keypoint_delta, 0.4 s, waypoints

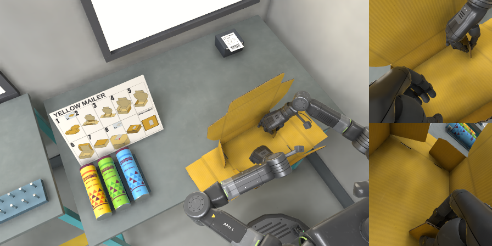R 350 1296 631, 0 100 -1, -95 0 -32, 0, tips 15 27 123, 20 40 121, 5 39 121, -12 47 122, -28 88 109. L 288 1194 446, 23 97 -6, 45 -16 -88, 28, tips 15 -25 124, 21 -68 125, 4 -68 125, -12 -68 122, -28 -70 109. Base. Camera 2112, -3 88 47, 100 4 0

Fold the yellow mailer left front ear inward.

R500511499499501500499501500t503529489i499490495m500499499r500500500l500500500 L408496508494505520500499503t500497500i500503500m500502500r500501500l500501500 B500500500
